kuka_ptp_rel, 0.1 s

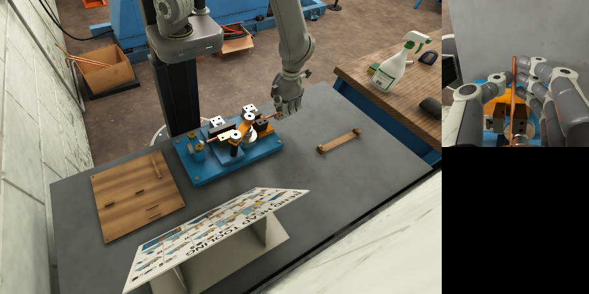R joints -32 33 -8 112 7 39 1, 511 244 94, 0 10 -100, 100 0 0, 2, tips 0 -15 175, 30 9 177, 0 11 178, -30 11 178. Torso joints 840. Base. Camera 967 -287 729, -51 29 -81, 47 88 2

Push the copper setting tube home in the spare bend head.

PTP_REL {A1 0.05, A2 0.07, A3 -0.01, A4 -0.09, A5 -0.01, A6 0.03, A7 -0.05}
GRIP(0.0)
